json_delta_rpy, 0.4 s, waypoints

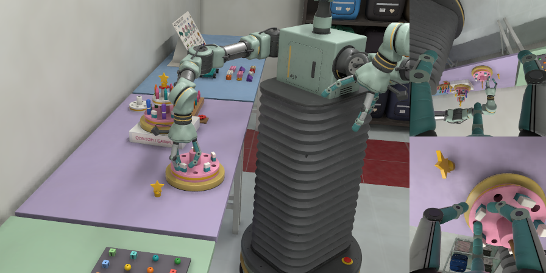R 626 -29 82, 6 4 -100, -92 -38 -7, 38, tips 0 -27 147, 24 13 147, -23 14 146. L 324 380 341, 17 -39 -91, 61 76 -22, 142, tips 0 82 147, 71 -41 147, -71 -41 147. Base. Camera 1384 1116 831, -54 -73 -43, -80 59 1

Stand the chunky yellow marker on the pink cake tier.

{"right": {"position": {"x": -14.5, "y": -16.2, "z": 103.3}, "grip": 0.22, "thumb": {"thumb_x": 0.0, "thumb_y": 3.0, "thumb_z": -0.5}, "index": {"index_x": -3.5, "index_y": -1.5, "index_z": -0.5}, "middle": {"middle_x": 2.5, "middle_y": -2.0, "middle_z": -0.5}}, "left": {"position": {"x": -0.3, "y": -0.1, "z": 0.2}}}
